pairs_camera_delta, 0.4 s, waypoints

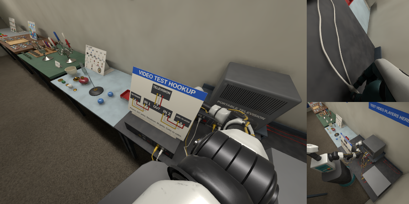R 254 -24 908, 23 42 88, -71 -54 45, 2, tips 14 33 125, 16 55 126, 7 45 66, -10 42 58, -21 41 53. Base. Head -38 45. Camera 669, 1 -69 -73

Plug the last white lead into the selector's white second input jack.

position x=-10 y=-5 z=+5 rotation rx=+0.1 ry=-7.1 rz=-8.7 grip=-2 thumb thumb_x=+0 thumb_y=+7 thumb_z=-2 index index_x=+1 index_y=-7 index_z=-3 middle middle_x=+0 middle_y=+0 middle_z=+0 ring ring_x=+0 ring_y=+0 ring_z=+0 little little_x=+0 little_y=+0 little_z=+0 | base forward=+0 left=+0 turn_left=+0.0
